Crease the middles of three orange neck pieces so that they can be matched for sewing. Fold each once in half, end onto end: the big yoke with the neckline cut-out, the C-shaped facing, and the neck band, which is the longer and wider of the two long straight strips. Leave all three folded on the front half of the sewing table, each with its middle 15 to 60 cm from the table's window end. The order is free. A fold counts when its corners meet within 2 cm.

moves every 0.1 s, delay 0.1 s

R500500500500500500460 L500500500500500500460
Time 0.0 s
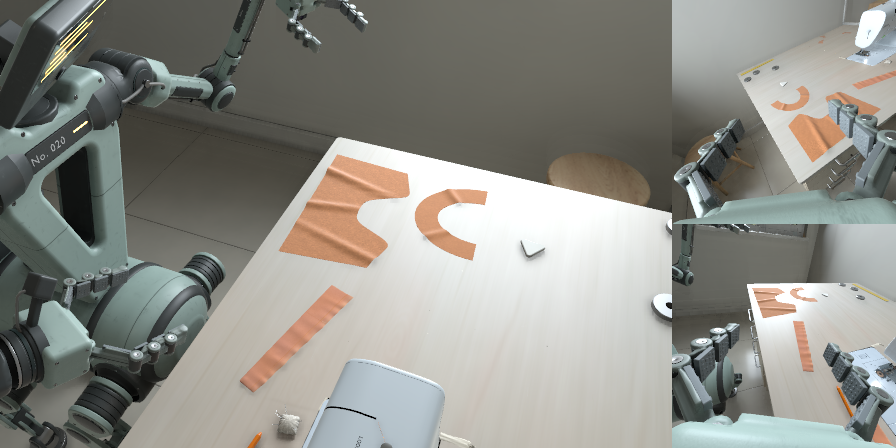C543 R445650371562532572573511432116e364704341 L506631526565535433428502431116e428686570

R502502508499500500460 L503506498501500501460
R507504519499501501460 L507516495504500504460
R511507532498502502500 L512528491507500507500
R514509542497503503460 L515536488509501509460
R516510548496503503460e515501503 L517541487509501509460
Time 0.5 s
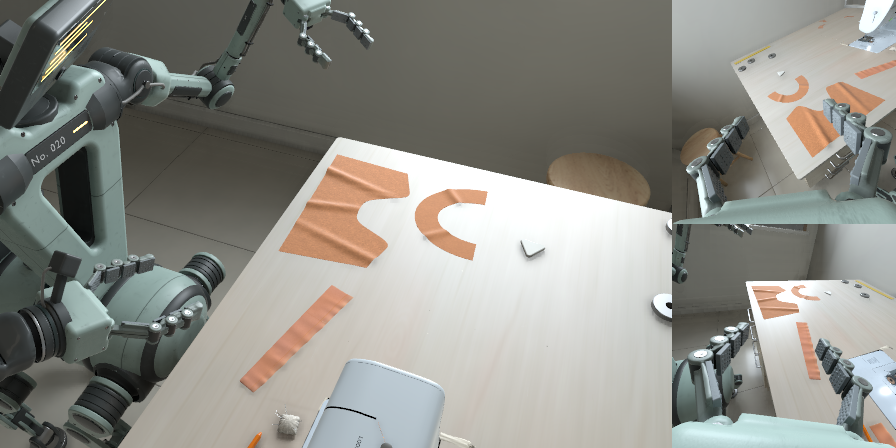C543 R448653382563535570571510431090e365704342 L510640523562545436427502431100e427685571

R517510549496503502460e521501504 L518543486510500510460
R517510549497503502460e525499503 L519543486510500510460
R516510549497503503467e531498504 L518542486510501510460
R516510549497503503500e537498509 L518541487510500510460
R517510548497503502500e541499515 L518541487510500509460
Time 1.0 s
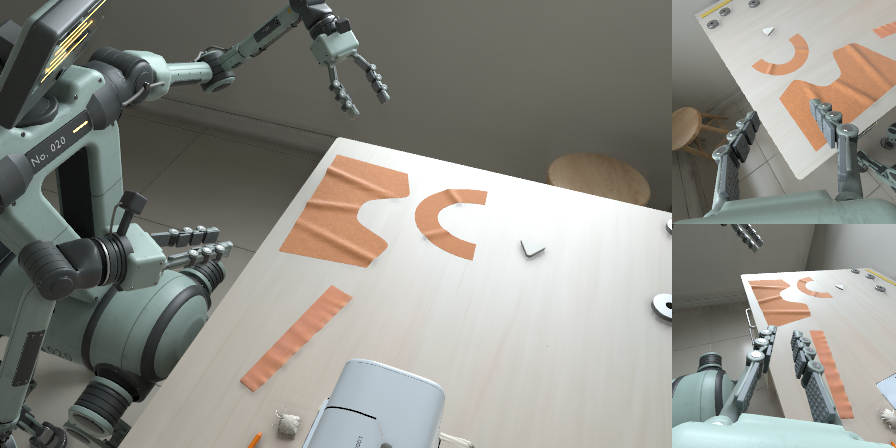C543 R458659412565544562566509425021e383703344 L521666514548570447426500433073e429673577

R516510549497503502500e544499521 L515536488508500508460
R516510549496503503500e545498526 L511526492506500506460
R516510550496503503500e545497531 L506514496503500503467
R517511550497504503500 L502505498
R517511549497504503500 L501501500500500500500
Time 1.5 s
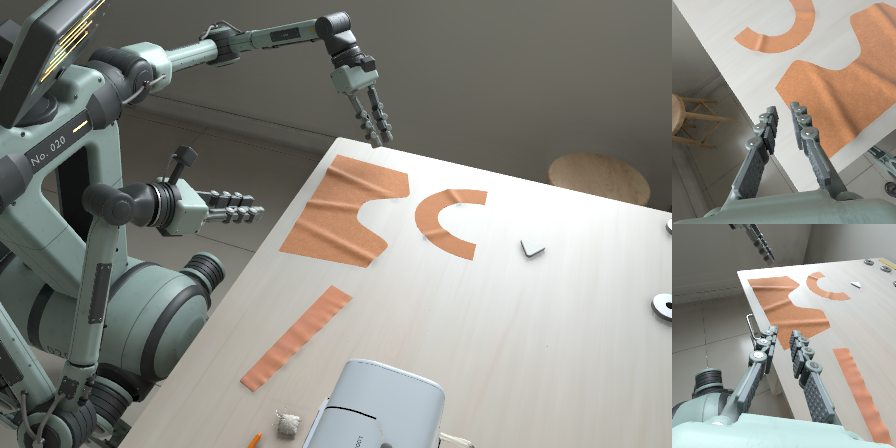C543 R468665440566552554560507421021e407702360 L526679510541579454426500433016e433662579

R516510549496503503500 L500499500
R517510549496503503500
R517510550497503503500
R516511550497503503500e529482531
R516511550497503502500e532471522
